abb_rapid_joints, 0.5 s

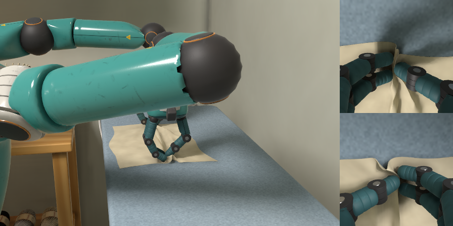R joints 71 106 -36 131 -75 86 96, 373 -331 892, -1 0 -100, -70 72 1, 0, tips 0 -5 140, 12 10 143, -12 10 143. L joints 133 3 -89 35 -70 88 14, 537 -174 893, 0 0 -100, 69 -72 0, 0, tips 0 6 140, 12 -11 143, -12 -11 143. Torso joints 374. Camera -306 -798 1245, 79 53 -30, 56 -83 0
T_ROB_R: MoveAbsJ [71.1,105.6,-36.3,130.8,-75.1,85.6,95.9], vmax, fine, tool0;
T_ROB_R: g_MoveTo 0.0;
T_ROB_R: Set_thumb [0.0,-4.8,139.5];
T_ROB_R: Set_index [11.5,9.6,142.8];
T_ROB_R: Set_middle [-11.5,9.6,142.9];
T_ROB_L: MoveAbsJ [132.9,2.8,-88.9,35.5,-70.2,88.3,13.6], vmax, fine, tool0;
T_ROB_L: g_MoveTo 0.3;
T_ROB_L: Set_thumb [0.0,6.2,140.5];
T_ROB_L: Set_index [11.5,-11.4,143.1];
T_ROB_L: Set_middle [-11.5,-10.9,143.2];
Set_torso [373.9];

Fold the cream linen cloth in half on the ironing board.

T_ROB_R: MoveAbsJ [72.4,106.0,-35.2,130.5,-73.4,87.4,95.9], vmax, fine, tool0;
T_ROB_R: g_MoveTo 0.1;
T_ROB_R: Set_thumb [0.0,1.1,139.0];
T_ROB_R: Set_index [11.5,3.0,141.8];
T_ROB_R: Set_middle [-11.5,2.4,142.1];
T_ROB_L: MoveAbsJ [134.0,4.1,-88.4,37.1,-70.0,88.4,14.3], vmax, fine, tool0;
T_ROB_L: g_MoveTo 0.0;
T_ROB_L: Set_thumb [0.0,-0.9,138.5];
T_ROB_L: Set_index [11.5,-2.9,142.1];
T_ROB_L: Set_middle [-11.5,-3.8,142.2];
